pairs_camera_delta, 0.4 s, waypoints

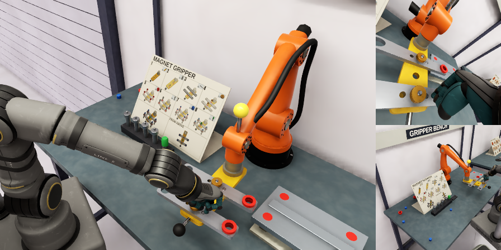R 46 214 739, -1 81 59, 96 -15 23, 0, tips 18 37 67, 15 40 105, 5 37 63. Base. Camera 782, 1 -80 -60

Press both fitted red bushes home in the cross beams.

position x=-3 y=+0 z=+2 thumb thumb_x=+0 thumb_y=+0 thumb_z=+0 index index_x=+0 index_y=+0 index_z=+0 middle middle_x=+0 middle_y=+0 middle_z=+0 | base forward=+0 left=+0 turn_left=+0.0
